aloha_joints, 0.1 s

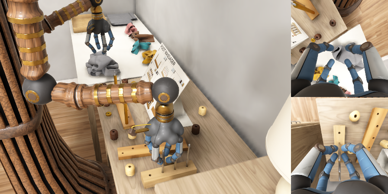R joints 22 -11 4 111 1 -100 -70, 407 -405 125, 0 0 -100, 71 70 0, 22, tips 0 -20 179, 22 0 179, 0 22 179, -21 0 179. L joints -10 -27 32 131 15 -108 -3, 307 406 214, 0 0 -100, -98 -21 0, 59, tips 0 39 179, 39 0 179, 0 -39 179, -39 0 179. Torso joints 626. Base. Camera 176 -1028 836, 22 80 -56, 96 -27 -2
[-0.170, -0.464, 0.560, 2.294, 0.254, -1.885, -0.047, 0.30, 0.000, 0.039, 0.179, 0.039, 0.000, 0.179, 0.000, -0.039, 0.179, -0.039, 0.000, 0.179, 0.388, -0.199, 0.064, 1.943, 0.014, -1.748, -1.230, 0.11, 0.000, -0.020, 0.179, 0.022, 0.000, 0.179, 0.000, 0.022, 0.179, -0.021, 0.000, 0.179, 0.626, 0.000, 0.000, 0.000]

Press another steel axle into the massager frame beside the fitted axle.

[-0.170, -0.465, 0.560, 2.294, 0.254, -1.884, -0.047, 0.30, 0.000, 0.039, 0.180, 0.039, 0.000, 0.179, 0.000, -0.039, 0.178, -0.039, 0.000, 0.178, 0.387, -0.206, 0.063, 1.909, 0.011, -1.697, -1.229, 0.07, 0.000, -0.015, 0.179, 0.017, 0.000, 0.179, 0.000, 0.017, 0.179, -0.016, 0.000, 0.179, 0.627, 0.000, 0.000, 0.000]
